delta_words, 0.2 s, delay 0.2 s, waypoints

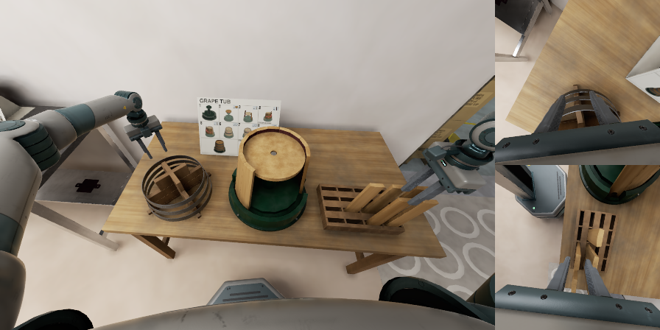R 501 505 280, -1 100 -1, 9 1 100, 36. L -420 640 581, 3 100 -4, 79 0 61, 60. Base. Head -5 52. Camera 785, 0 79 62, 100 0 0

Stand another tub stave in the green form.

R right 9 down 29 near 2 ccw 1 tipright 1 L left 1 down 1 away 1 B500499500
